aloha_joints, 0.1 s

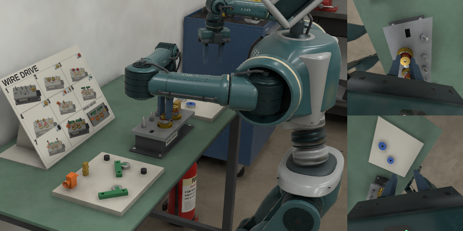R joints 106 73 -94 115 -80 99 -87, 387 -332 186, 0 0 -100, -77 -64 0, 45. L joints 91 19 -93 100 -90 87 -33, 418 15 99, 1 0 -100, 92 -40 1, 25. Torso joints 406. Base. Camera -234 1415 791, 37 -83 -41, -91 -42 3
[1.595, 0.323, -1.625, 1.741, -1.564, 1.515, -0.568, 0.22, 1.854, 1.272, -1.634, 2.009, -1.402, 1.721, -1.516, 0.40, 0.406, 0.000, 0.000, 0.000]

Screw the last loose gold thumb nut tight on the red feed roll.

[1.593, 0.319, -1.623, 1.740, -1.569, 1.523, -1.046, 0.00, 1.854, 1.271, -1.634, 2.009, -1.402, 1.721, -1.516, 0.40, 0.406, 0.000, 0.000, 0.000]
